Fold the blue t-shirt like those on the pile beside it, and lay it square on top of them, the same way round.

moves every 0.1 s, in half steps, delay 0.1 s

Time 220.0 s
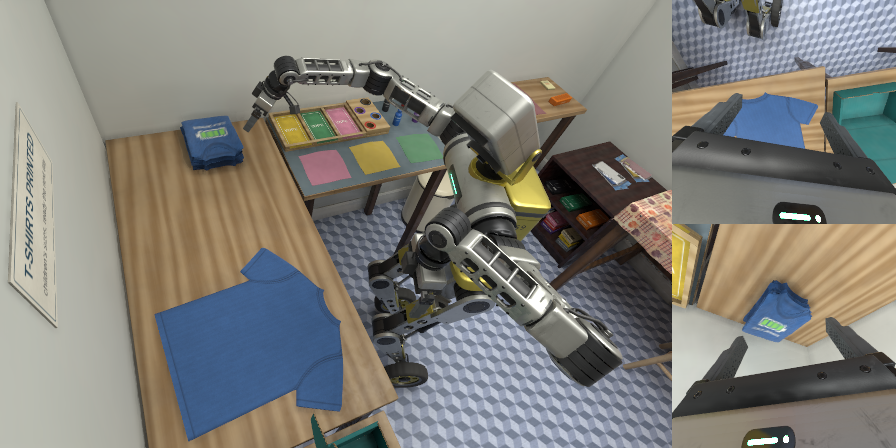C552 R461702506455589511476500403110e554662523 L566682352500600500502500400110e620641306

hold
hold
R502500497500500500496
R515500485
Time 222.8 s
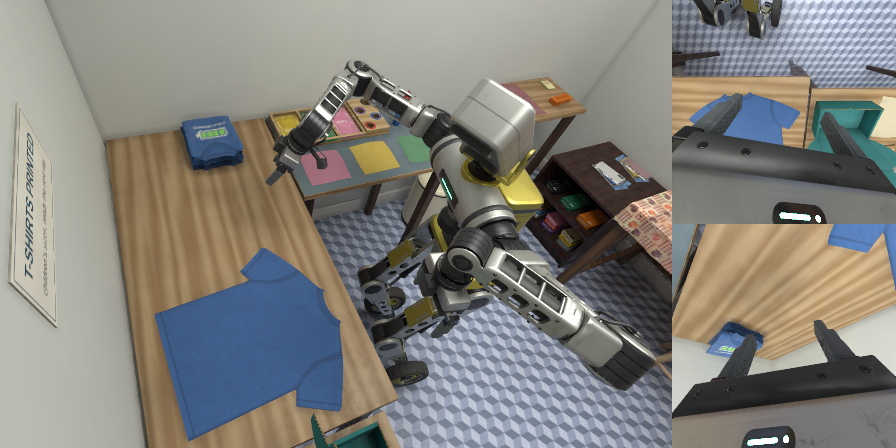C552 R480704448454588506489500401080e537660514 L575682340500600500520500402110e634641306

B519501575
B520501578
B520502579
B520502577
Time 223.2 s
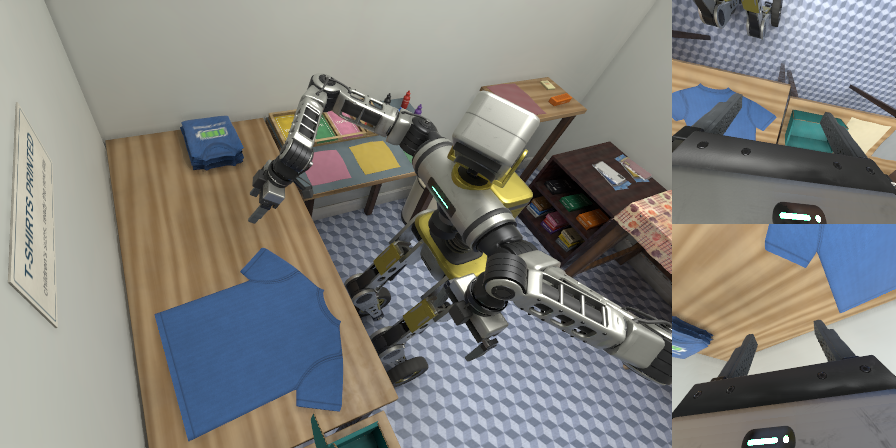C552 R472704412454588495512500401080e512660490 L588682329500600500542500409110e653641309

B519501574
B518501570
B516501564
B514501556
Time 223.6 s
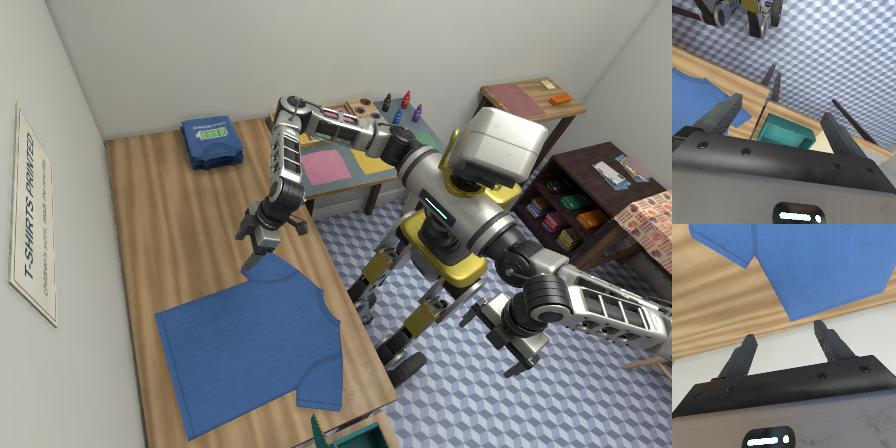C552 R471704377456588485533501406080e493660461 L603682321500600500561500421110e671642316

B512501548
R501500503 B510500538
R499500502 B507500527
R498500503 B504500515
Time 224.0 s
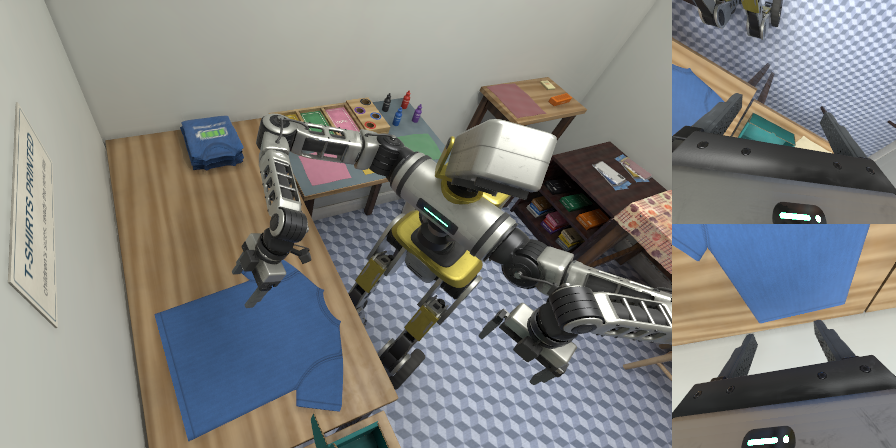C552 R475704355458588479546501411080e485660439 L613682318500600500571500429110e683641322

L499500502
hold
R499500502
hold
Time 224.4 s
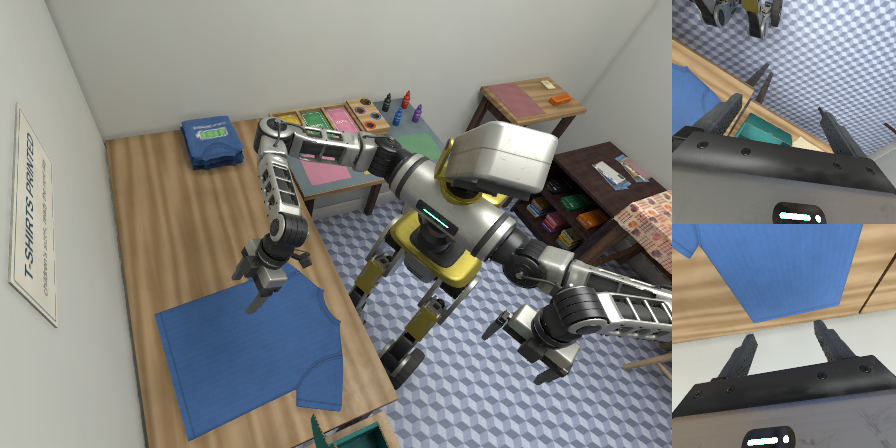C552 R475704353459588478547500412080e483660436 L614682318500600500572500431110e684641324

hold
hold
B507500500
B522500500
B537500500
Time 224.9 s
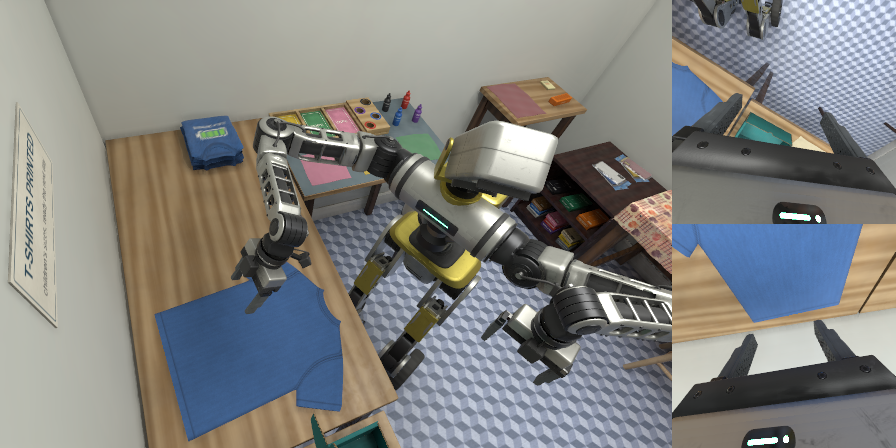C552 R475704353458588478547500412080e483660435 L613682317500600500572500431110e684641323

B545500500
B544500500
B534500500
B518500500
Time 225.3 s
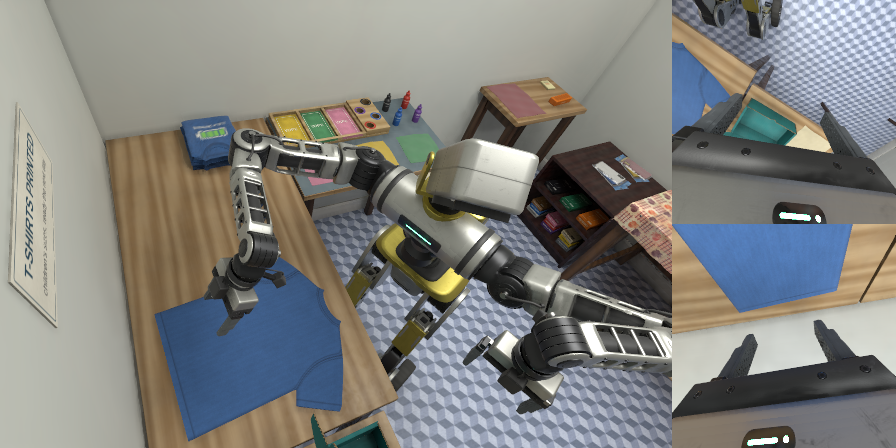C552 R461705339459588478547500412080e471660423 L599682303500600500572500431110e671641311

hold
hold
hold
hold
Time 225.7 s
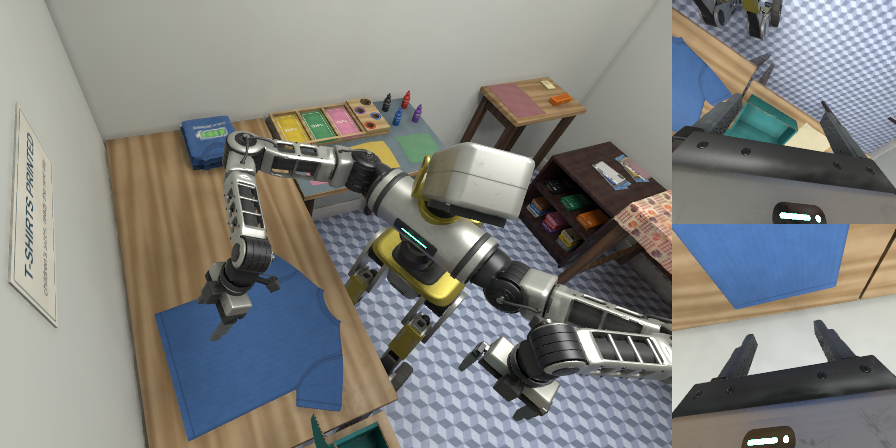C552 R460704337459588478547500412080e468660420 L598682301500600500572500431110e668641307

hold
hold
hold
L499502497
L501504494503496504500
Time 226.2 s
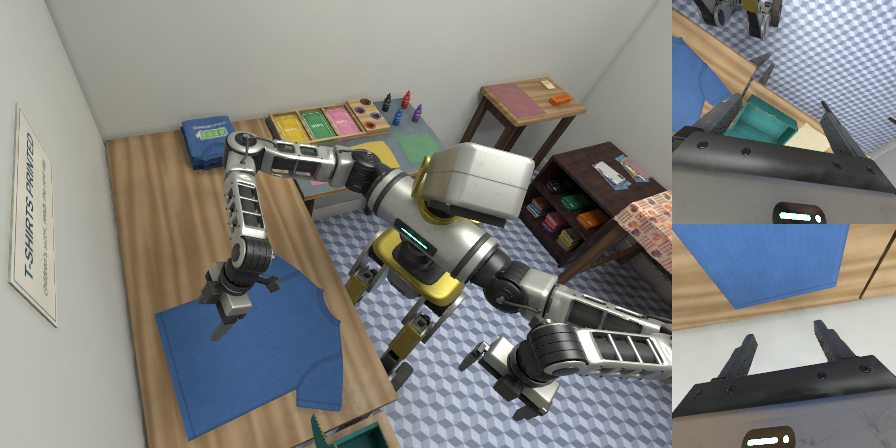C552 R459704337459588478547500412080e468660420 L598682301500600500572500431110e668641308

L502506488503494506500
L503510481504492509500e513530493
L503516479508488511500e516538493
L500522475509488512500e513552489
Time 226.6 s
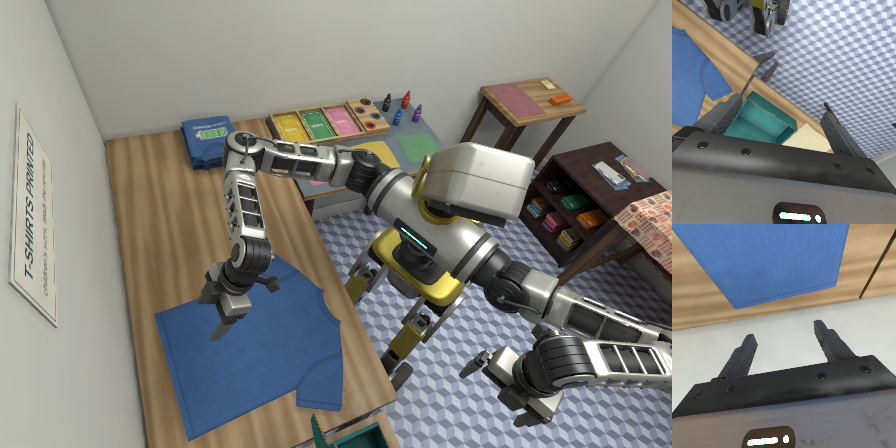C552 R459704337459588478547500412080e468660420 L598684298495600503575506434110e670646306

L499528472511488513500e510562485
L494534469513488514500e508570482
L486542472515488515500e499576477
L477550476516490513500e489582474
